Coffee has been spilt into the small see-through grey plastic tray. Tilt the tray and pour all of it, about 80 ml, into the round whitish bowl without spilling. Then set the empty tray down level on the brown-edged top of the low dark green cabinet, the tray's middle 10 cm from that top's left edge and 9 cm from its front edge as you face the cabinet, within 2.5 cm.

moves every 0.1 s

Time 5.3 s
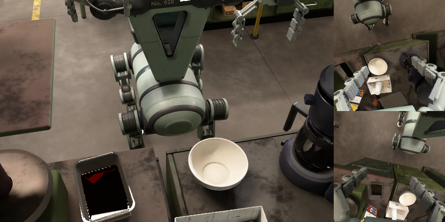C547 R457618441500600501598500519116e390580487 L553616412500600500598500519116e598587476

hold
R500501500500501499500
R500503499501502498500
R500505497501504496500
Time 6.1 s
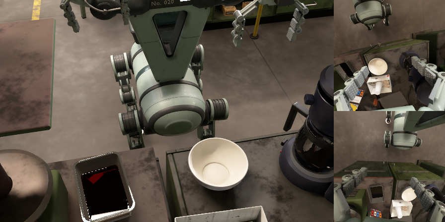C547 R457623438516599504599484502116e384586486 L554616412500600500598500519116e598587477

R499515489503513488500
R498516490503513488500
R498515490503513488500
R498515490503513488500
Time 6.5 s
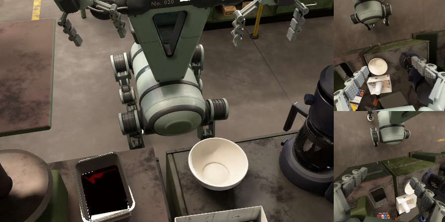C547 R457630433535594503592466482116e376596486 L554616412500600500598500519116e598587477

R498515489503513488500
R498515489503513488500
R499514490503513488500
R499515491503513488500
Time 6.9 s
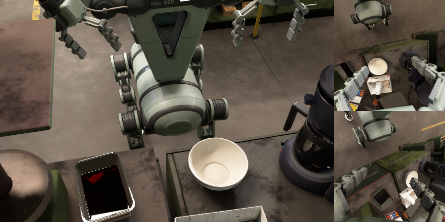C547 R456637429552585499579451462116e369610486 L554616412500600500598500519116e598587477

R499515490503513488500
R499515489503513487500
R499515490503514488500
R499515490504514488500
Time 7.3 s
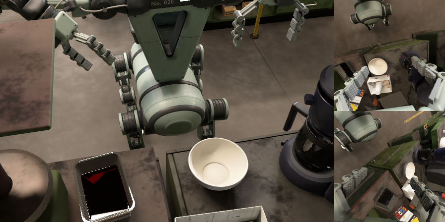C547 R456644424566574490558440445116e363631486 L553616412500600500598500519116e598587476

R499515489504513488500
R498515489503513488500
R498515489503513488500
R499515489503513488500
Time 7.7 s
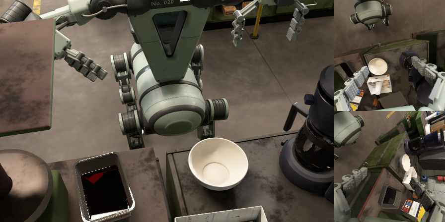C547 R455650419577561479534435432116e364660484 L553616412500600500598500519116e598587477

R499516489503513488500
R498516489503513488500e512542513
R498515489504513489500
R498514489504513489500
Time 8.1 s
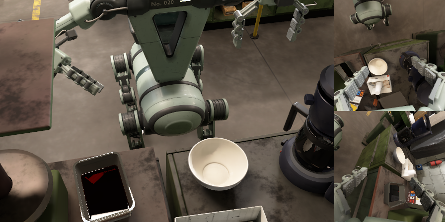C547 R455657414581548466507435425116e370680489 L554616412500600500598500519116e598588476

R498515489503513488500
R498515490503513488500
R498515490503514488500
R498515489503514488500
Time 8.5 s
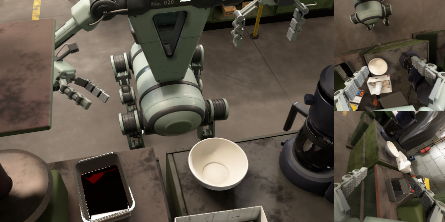C547 R454664410580534451479440423116e377695498 L554616412500600500598500519116e598587476

R498515489503513488500
R498515490503513488500
R497515490503513488500
R498515490504513488500
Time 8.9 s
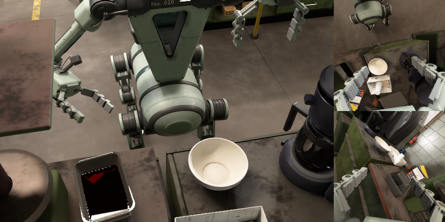C547 R453670405574522437453450427116e386706508 L554616412500600500598500519116e598587476

R498515490504513488500
R497515490503513488500
R497515490503514488500
R497516489503514488500
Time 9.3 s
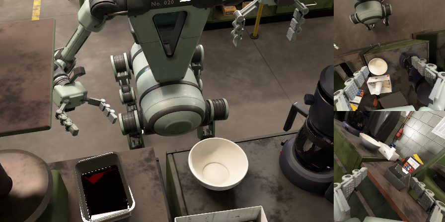C547 R452677400563513423431464437116e396714516 L554616412500600500598500519116e598587476

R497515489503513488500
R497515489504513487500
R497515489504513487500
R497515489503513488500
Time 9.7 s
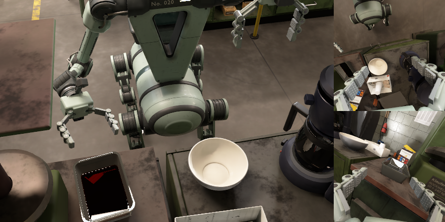C547 R450684395548506413414483451116e411722521 L554616412500600500598500519116e598587476

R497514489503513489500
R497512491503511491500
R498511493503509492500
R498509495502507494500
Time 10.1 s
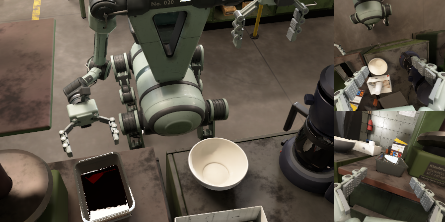C547 R449689391535504406406497465116e429727523 L553616412500600500598500519116e598587476

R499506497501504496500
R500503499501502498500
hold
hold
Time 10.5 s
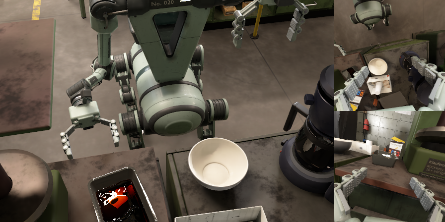C547 R449690391532504405405500468116e434728523 L554616412500600500598500519116e598587476

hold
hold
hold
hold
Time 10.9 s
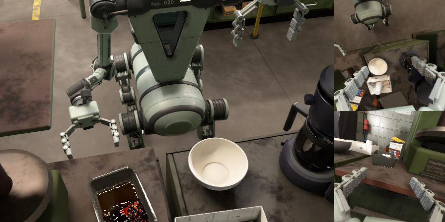C547 R449690391532504405405500468116e434728523 L554616412500600500598500519116e598587476

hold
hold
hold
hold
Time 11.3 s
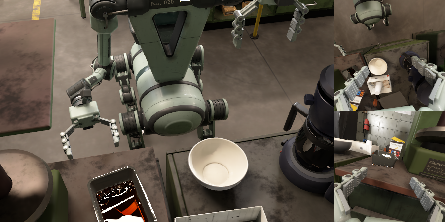C547 R449690391532504405405500468116e434728523 L554616412500600500598500519116e598587476

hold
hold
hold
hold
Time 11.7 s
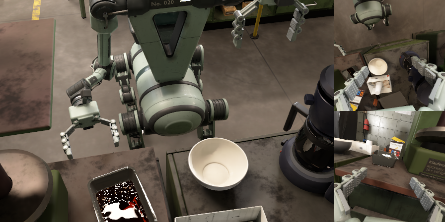C547 R449690391532504405405500468116e434728523 L554616412500600500598500519116e598587476

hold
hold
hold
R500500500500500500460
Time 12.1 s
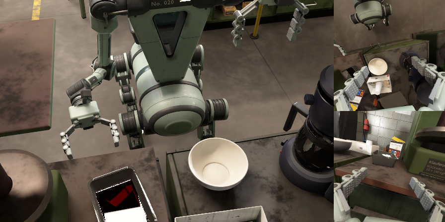C547 R449690391532504405405500468116e434728523 L554616412500600500598500519116e598587476

R500498500501500500460
R501495500502500501460
R504492499503500502500
R507489499504500503460
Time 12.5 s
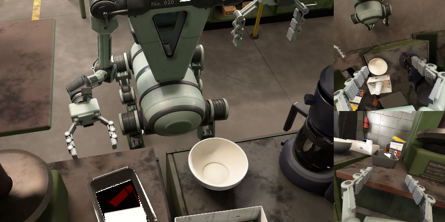C547 R450687390532508406405499468087e435729520 L554616412500600500598500519116e598587476

R510485498506499504460
R513483496508499505460
R515483495509500505470
R517484494509500505500
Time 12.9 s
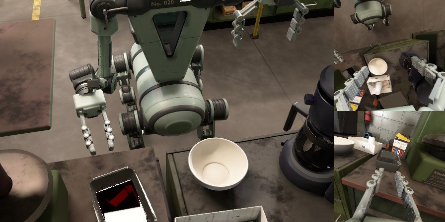C547 R456680389531521407406496467034e437730505 L554616412500600500598500519116e598587476

R519484492509499505500
R519486491509499505500
R520489490509500505500e506489452
R521491490508499506500
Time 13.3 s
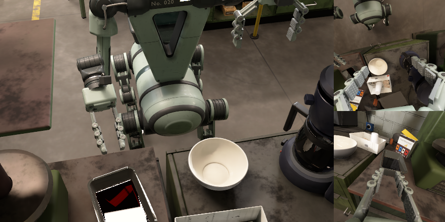C547 R465675385529536411406493466034e438727482 L553615412500600500598500519116e598587476

R521491489508499505500e497483454
R519493488509499505500e489479454
R518495488509499505500e486477459
R516498489509499505500e486476464
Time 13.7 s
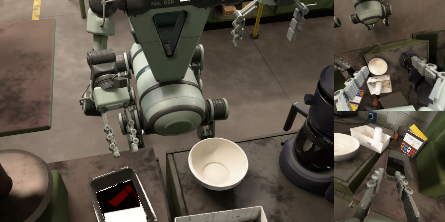C547 R473672379527550418407490464034e435718463 L554615412500600500598500519116e598587476

R513500490508499505500e487477469
R510501492508499505500e488479474
R507502494507499504500e490482480
R504502495505499503500e492487487
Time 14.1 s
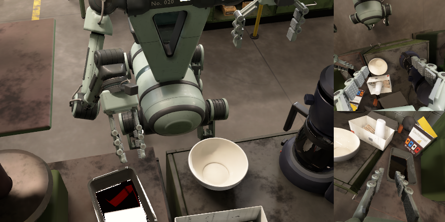C547 R477673376523561424408488462034e430709451 L554616412500600500598500519116e598587476

R502502496503499502500e493491492
R501501498502500501500e493493494
hold
R500500500
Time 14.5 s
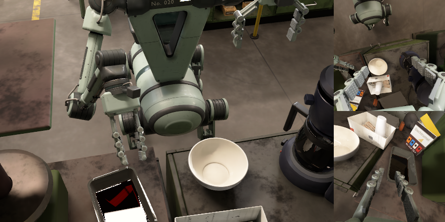C547 R478673375522563426408487462034e427706448 L554616412500600500598500519116e598587476

hold
hold
R501502498e495498500
R501504496e491496500
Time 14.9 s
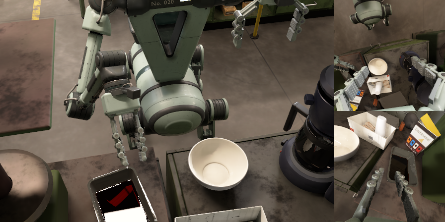C547 R478674375522563426408487462034e427706448 L554616412500600500598500519116e598587476

R501505495e490496500
R502506493e490496500
R504509491e488495500
R504511489e485493500
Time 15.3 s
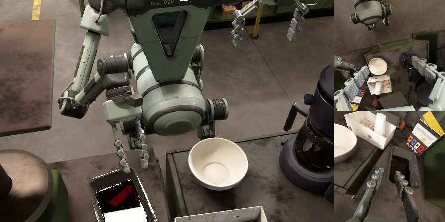C547 R479677371522563426408487462034e422704448 L554616412500600500598500519116e598587476

R504511488e484492499
R504511488e484491499
R504511488e485490498
R503511489e487490498
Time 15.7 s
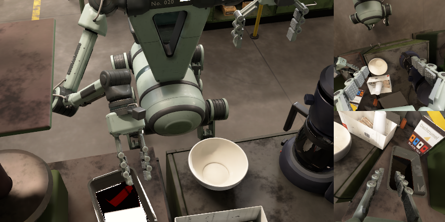C547 R481682366522563426408487462034e415700448 L554616412500600500598500519116e598587476

R502509490
R502508491
R503506494
R502504496
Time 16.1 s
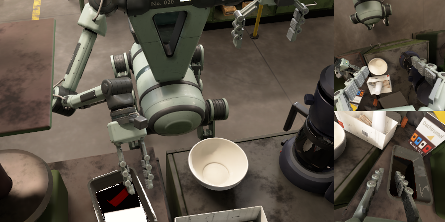C547 R482685362522563426408487462034e414699447 L554616412500600500598500519116e598587476

hold
hold
hold
R500500500501500500466
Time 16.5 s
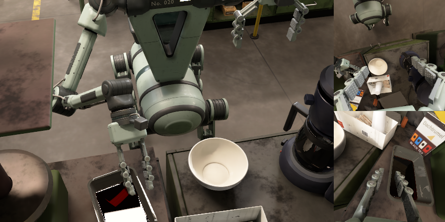C547 R482686362522563426408487462034e414699447 L554616412500600500598500519116e598587476

hold
hold
hold
hold
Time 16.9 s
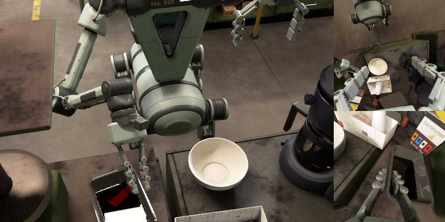C547 R482686362522564426408488462010e414699447 L554616412500600500598500519116e598587476

hold
hold
hold
hold
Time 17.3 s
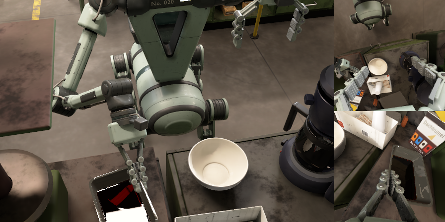C547 R482686362522564426408488462002e414699447 L554616412500600500598500519116e598587476

hold
R500498499
R500496499
R500493500
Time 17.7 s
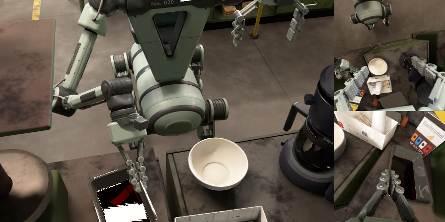C547 R482685362522564426408488462002e415698447 L554616412500600500598500519116e598587476

R500491500
R501488500
R501485501499500500500
R500483503
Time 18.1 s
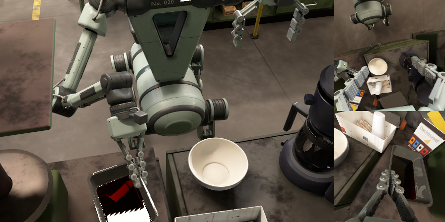C547 R482679362522564426408488462002e415696444 L554616412500600500598500519116e598587476

R501483503
R503483503e498487491
R504484504e493483491
R503485506
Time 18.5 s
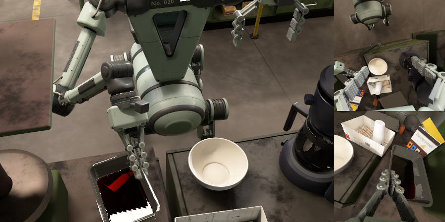C547 R483672364522563426408487462002e415691440 L553616412500600500598500519116e598587476

R504486506e496487492
R506488506e495485492
R504490506
R503492505e496489496
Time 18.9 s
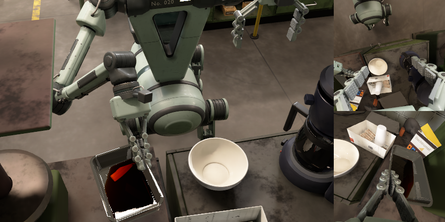C547 R485667366522564426408488462002e414685437 L553616412500600500598500519116e598587476

R503493503
R502495502e494490497
R502497502
Re496495499
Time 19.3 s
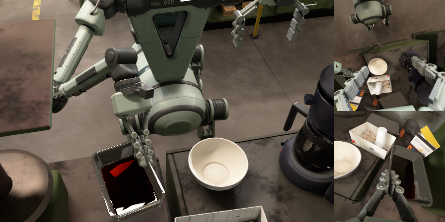C547 R486666367522564426408488462002e412681436 L554616412500600500598500519116e598587476

R501499501
hold
hold
R500499501500499500500
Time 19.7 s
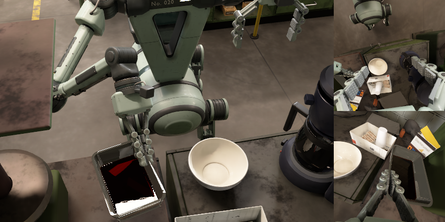C547 R486665368523564426409488461002e411681436 L554616412500600500598500519116e598587476

R500498501
R500497502499498500500
R501497503499497501500
R502497504500497501500
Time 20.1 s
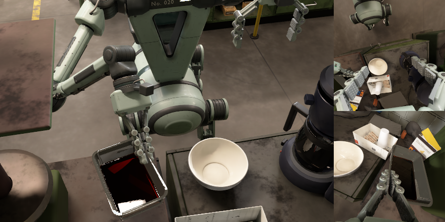C547 R487664369525563427410487458002e410680436 L553616412500600500598500519116e598587476

R502496504500496500500
R502495505500495500500
R503496506500495500500
R503496507499494500500
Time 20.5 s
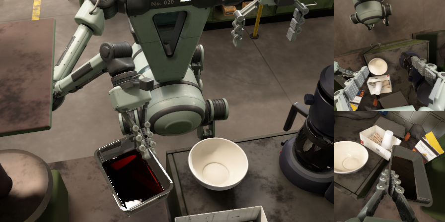C547 R488662371531563429413488452002e409680436 L554616412500600500598500519116e598587476

R503497507499493500500
R504497507500493500500
R505498507500493500500
R505499507500492501500
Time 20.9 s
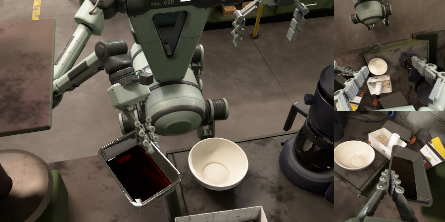C547 R490662374538563433419487442002e408680437 L554616412500600500598500519116e598587476

R505500507500492501500
R505500506500492501500
R505500506500491502500
R506500507500491503500
